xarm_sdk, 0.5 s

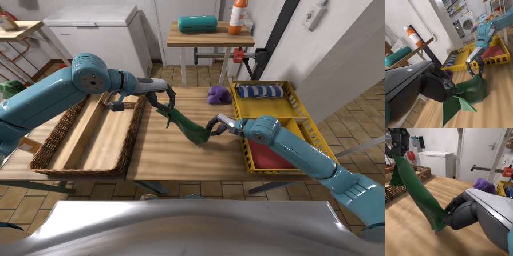R 409 -70 107, -12 62 -77, 99 13 -6, 2, tips 16 40 123, 22 58 125, 4 56 124. L 433 85 240, -3 -28 -96, -61 77 -21, 2, tips 16 -39 123, 21 -55 124, 4 -57 125. Base. Head 0 57. Camera 127 0 581, 54 0 -84, 0 -100 0
right.set_servo_cartesian([409.4, -70.4, 106.6, -175.8, -39.0, 94.5])
right.set_gripper_position(16)
right.move_thumb(16.4, 40.0, 122.9)
right.move_index(21.7, 58.0, 125.5)
right.move_middle(3.7, 55.8, 124.4)
left.set_servo_cartesian([432.7, 84.6, 240.5, -167.9, -11.1, -143.8])
left.set_gripper_position(22)
left.move_thumb(15.9, -38.8, 123.3)
left.move_index(20.5, -55.4, 124.5)
left.move_middle(4.4, -57.2, 124.7)
base.move(0.0, 0.0, 0.0)
head.move(0.0, 57.3)

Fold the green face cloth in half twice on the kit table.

right.set_servo_cartesian([431.1, -80.8, 122.7, -177.0, -30.1, 93.1])
right.set_gripper_position(0)
right.move_thumb(16.8, 53.5, 117.7)
right.move_index(20.5, 45.2, 120.5)
right.move_middle(3.9, 52.6, 123.0)
left.set_servo_cartesian([449.3, 99.0, 220.8, -168.1, -20.4, -129.5])
left.set_gripper_position(0)
left.move_thumb(17.0, -53.8, 117.3)
left.move_index(20.5, -46.7, 120.4)
left.move_middle(4.6, -52.2, 122.6)
base.move(0.0, -0.1, 0.0)
